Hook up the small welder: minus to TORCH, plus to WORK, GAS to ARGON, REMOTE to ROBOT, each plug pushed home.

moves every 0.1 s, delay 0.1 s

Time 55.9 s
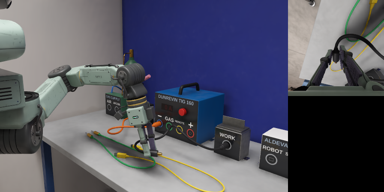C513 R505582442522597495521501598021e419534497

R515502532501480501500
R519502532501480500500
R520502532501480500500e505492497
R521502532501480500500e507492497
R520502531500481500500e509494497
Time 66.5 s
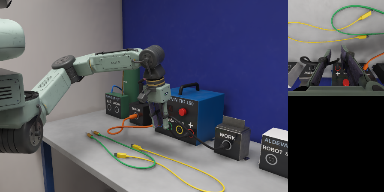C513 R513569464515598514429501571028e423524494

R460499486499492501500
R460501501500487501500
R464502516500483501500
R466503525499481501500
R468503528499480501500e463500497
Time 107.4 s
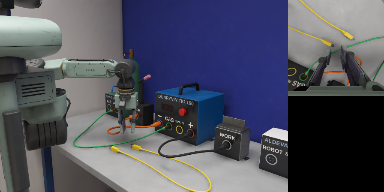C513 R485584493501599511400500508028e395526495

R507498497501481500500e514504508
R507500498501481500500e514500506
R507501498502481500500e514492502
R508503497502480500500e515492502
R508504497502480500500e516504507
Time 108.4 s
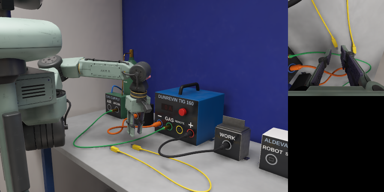C513 R493586490490599514419500441028e411524500

R507504498502482501500
R506504498501485501500
R504503498501488500500
R503502498500492500500
R502501499500496500500
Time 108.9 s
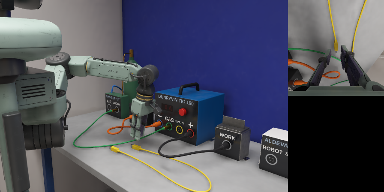C513 R496588489485598512438500421028e417522500

R501500500500498500500
hold
hold
hold
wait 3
R500502500498500501491
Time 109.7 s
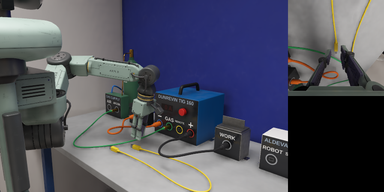C513 R496588489484598512441500420028e417522500

R501504501495500501500
R501508503489500502500
R502510504485500504500
R502512504483500505500
R503512504483499505500e509519508
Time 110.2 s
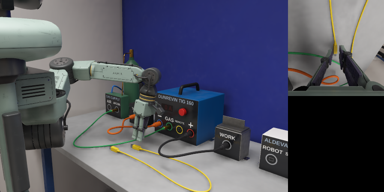C513 R497592490479597492441481422019e419530503

R502511504485499504500
R501508503488499503500
R501506502492499502500
R501503501496499501500
R500502500498500501500
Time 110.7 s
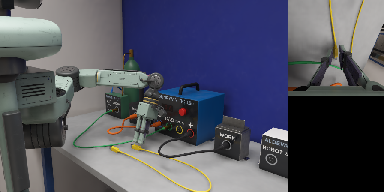C513 R497596492475593473444463426019e422537506

R500500500
hold
hold
hold
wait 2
R500505501500499499500
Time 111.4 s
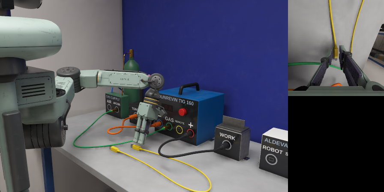C513 R497596492474593472444462426019e423537506

R500509501500498499500
R500510501
R500508500
R499505498
R498502497
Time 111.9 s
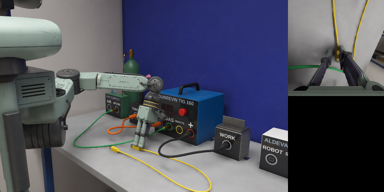C513 R497600492476593472445463425019e422539506

R497502496
R497503496
R497503496
R497504496501500499500
R497505496505500496500
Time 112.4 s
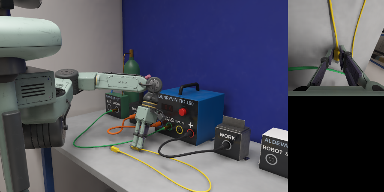C513 R496600490476593472445463425019e420539506

R497505496511500493500
R497504495516500493500
R497502495518501495500e492479493
R498501496516501498500e499479494
R499499497513501499500e503482495
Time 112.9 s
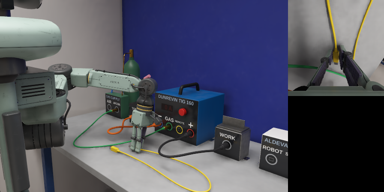C513 R495602487484599498441489420019e415532503

R500498497511501500500
R500497498510500500500
R500498499507500500500
hold
hold
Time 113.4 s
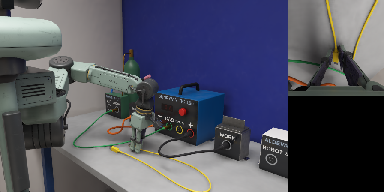C513 R494601486484598512441501419019e418526502

hold
R500501500500500500494
R500502500
R500502500
R500502500
R500502500
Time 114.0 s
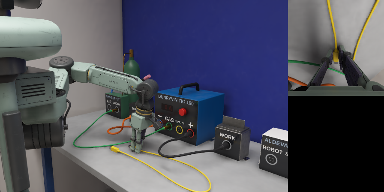C513 R494601486484598512441501419016e418527502

R500502500
R500502500499500500509
hold
R500502500500500500500
hold
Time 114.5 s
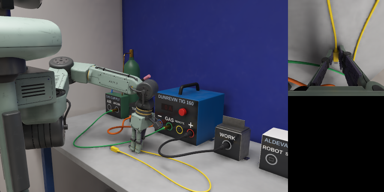C513 R494602486484598512441500419016e418527502

hold
hold
R500502500500500500490
hold
hold
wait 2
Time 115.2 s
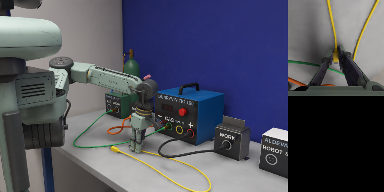C513 R494602486484598511441500419015e418527502

hold
R500502500
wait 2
R500494500
R500484500
R502471500500503500500
R504465501500507500500
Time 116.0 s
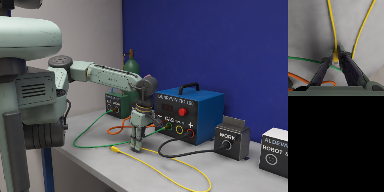C513 R495595486485598512440500420015e417524501

R507473503500512500500
R509487505500517500500e504497499
R511496505500519500500
R511499505500519500500
R511500505500520500500
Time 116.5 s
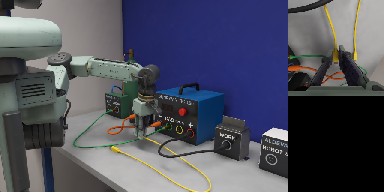C513 R499588489489598515419500441015e419524501

R511500505500520500500
R511499505500519500500
R511499505500519500500
R510499504500519500500e502505502
R510499504500519499500e502504501
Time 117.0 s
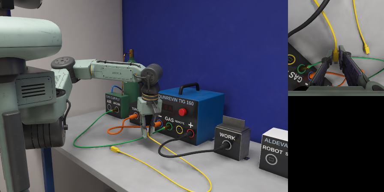C513 R505587491494598518404500473015e421527503

R511499505500520499500e502505502
R511500505499519500500e503507503
R511500504500519500500e503507502
R511499504500520500500e503507502
R511498504500519500500e503507502
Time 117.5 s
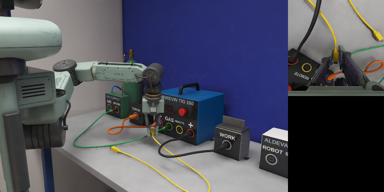C513 R511587493501598518400500508015e422531504

R511499505500519500500e503507503
R511500505500520500500e503507503
R510499504500519500500e503506502
R510499504500519500500e503507502
R511499504500519500500e504507502
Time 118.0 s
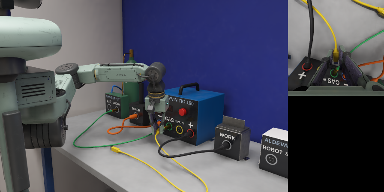C513 R516586496507598516409499542015e424534505

R511499504500519500500e504506502
R511500504500519500500e505507502
R513502507500518500500e507508502
R516506509500515500500e510509502
R517511513500509500500e512509502
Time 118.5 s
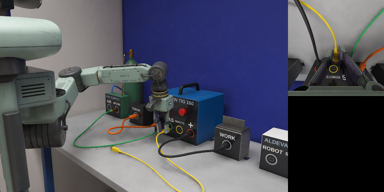C513 R523587499511598513428499569015e427538506

R516512515e513508502
R513509514e511505501
R510503509
R505500506
hold
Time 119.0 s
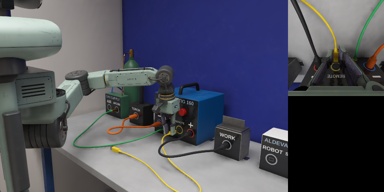C513 R529591505512598513430499571015e432541507

R500500500
hold
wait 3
R501500501499500500500
R502501502499501500500
R503501503
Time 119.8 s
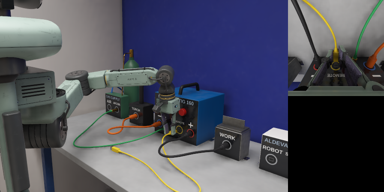C513 R529591505512599512430500571015e433541507

R503501503
R504500504
R504500504
R504500504
R504500504500500499500
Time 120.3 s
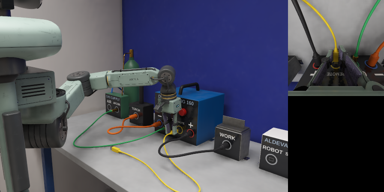C513 R531591507512599512431500572015e434542507

R504499504
R505499504
R505499505
R505499505
R506499505
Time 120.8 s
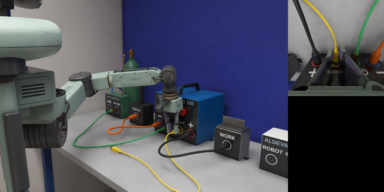C513 R533591509512599511431500572015e436542507

R507500506
R507500507
R507500507
R507500507
R501501500501500499500
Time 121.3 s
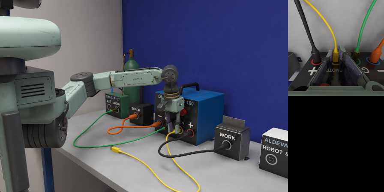C513 R534591510511599510431500572015e438542507

R500501500
hold
hold
hold
hold
R500500500501500499500
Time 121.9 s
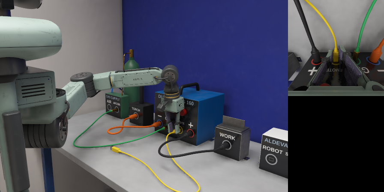C513 R534591510512599511431500572015e437543507

R499500499
hold
R499499499
hold
hold
R500500500
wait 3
R500500500500500500514
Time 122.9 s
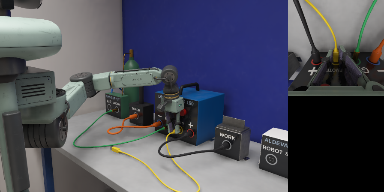C513 R534591510512599512431500572015e437543507

R499499500500500500513
hold
hold
hold
hold
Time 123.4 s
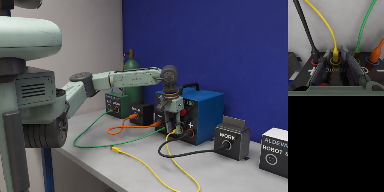C513 R534591510512599512431500572028e437543507

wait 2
R500497499
R498490498
R493482495500499500500
R487473492500496500500
R482471490500491500500e487482497
R480483490499486501500e486485497
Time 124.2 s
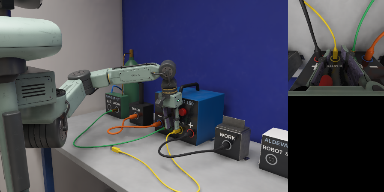C513 R530582507512598512428500569028e433537506

R479495491499483501500
R479502492499482501500
R478502491499481501500
R477502491499481501500
R477502491498481500500e483493498
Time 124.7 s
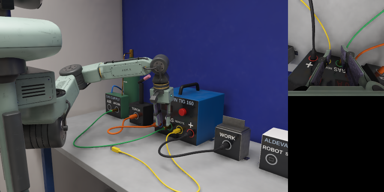C513 R519580502507599514410500543028e425534505

R477502492498481500500e483493497
R478502492499481501500
R478503491499481501500
R478502491499481500500
R478502491498481500500
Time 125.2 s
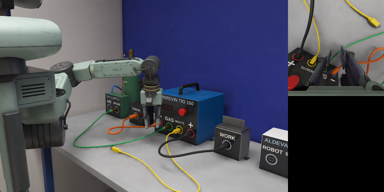C513 R507581498502599514400501509028e416532504

R478502491498481501500
R478502491499481501500e483493494
R477502491499482500500e482492493
R477502491499481500500
R478502492498481500500
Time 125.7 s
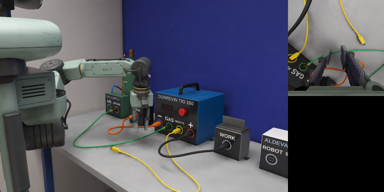C513 R495582493498599512403501475028e407529501

R478502492498481500500
R478502492499482500500
R477503491499481500500
R478505491499482500500
R478508492499481500500e479496489
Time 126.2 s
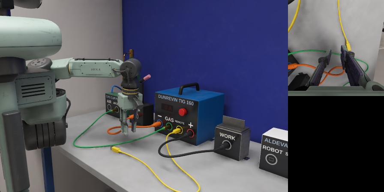C513 R483584488495600509418501443028e396527496

R479510492499482500500
R482511493499485500500
R486509495499489500500
R491506497499492500500
R495503498
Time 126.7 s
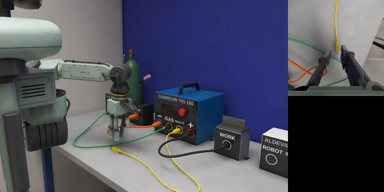C513 R474589485493600506436500423028e388527492

R498502499500498500500
hold
R500500500
hold
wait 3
R501501501498500501491
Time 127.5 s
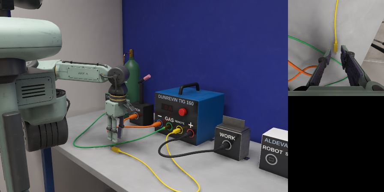C513 R473589484493600505438500422028e387527492

R501503501495500503500
R503507502491501505500
R504509503489501507500
R504511503487501509500
R504511503486500509500
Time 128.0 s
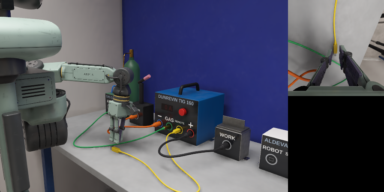C513 R474592485485599492438484423019e394531497

R504509503487500508500
R504507502490500506500
R502505501494500504500
R501503501497500502500
R500501501499500501500
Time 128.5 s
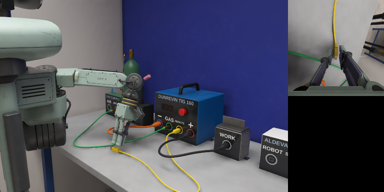C513 R476596486474593474441463428019e402535501

hold
R500500500
hold
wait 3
R500505500
R500509500
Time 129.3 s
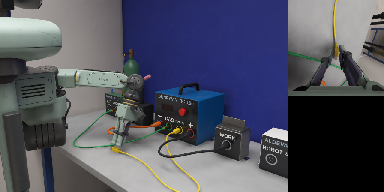C513 R476597487474593474441463428019e402536501

R500511500499500500500
R500509500e500501501
R499505499e499499500
R497502497
R496502496
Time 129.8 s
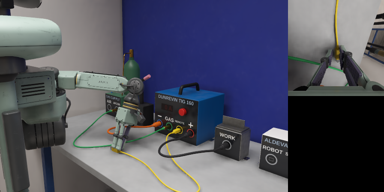C513 R476600486474592473441462429019e402537502

R496502496
R497503496
R497503496501500499500
R497504496506500496500
R497504496510500492500
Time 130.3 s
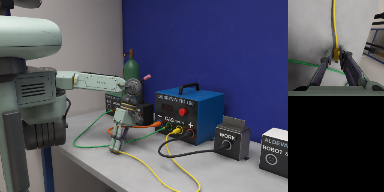C513 R474601484476594475440465428020e399536500

R497503496513501490500
R497502496515501490500
R497501496516500491500
R497499496515500492500
R498498497510500495500
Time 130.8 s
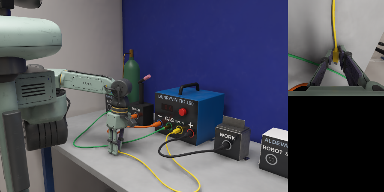C513 R472602482492600502436496423019e389533495

hold
hold
hold
hold
R500501500500500500493
R500502500
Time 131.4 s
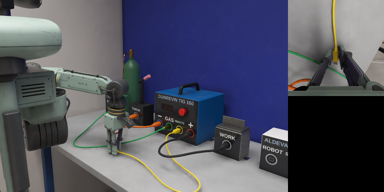C513 R472601481493600505436500423019e388532494

R500502500
R500502500
R500502500
R500503500
hold
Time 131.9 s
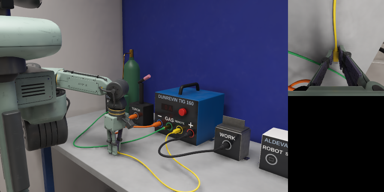C513 R472602481493600505436500423016e388532494

R500503500500500500509
hold
hold
R500502500
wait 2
R500502500500500500490
hold
